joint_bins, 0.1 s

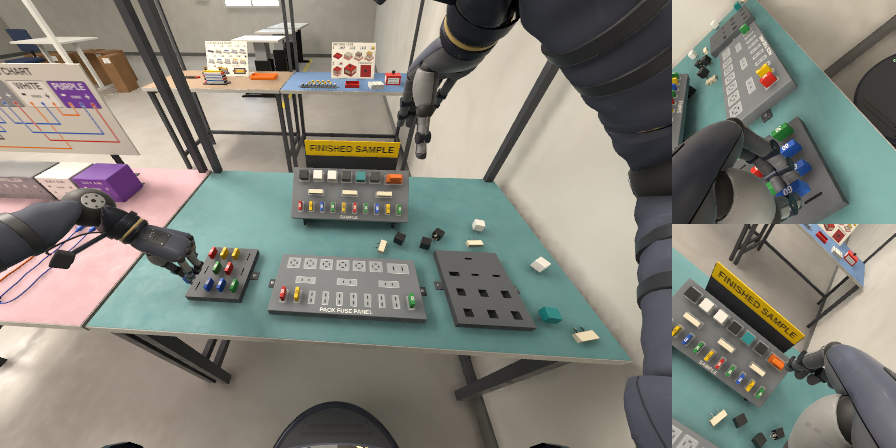R joints 105 34 -60 106 -104 111 -115, 494 -123 399, 0 0 -100, 100 0 0, 96, tips 15 -12 123, 21 106 124, 4 106 125, -13 107 122, -28 104 102. L joints 88 78 -98 96 126 -73 -85, 432 365 80, 0 0 -100, 6 100 0, 5, tips 15 -37 124, 23 -57 126, 6 -56 126, -10 -40 57, -22 -41 52. Torso joints 689. Base. Head 0 45. Camera 131 0 553, 71 0 -71, 0 -100 0

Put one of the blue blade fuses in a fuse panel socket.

128 128 128 128 128 128 128 255 128 128 128 128 128 128 128 128 128 128 128 128 128 128 128 128 128 128 128 128 127 128 0 128 128 128 128 128 128 128 128 128 128 128 128 128 128 128 128 128 128 128 128 128
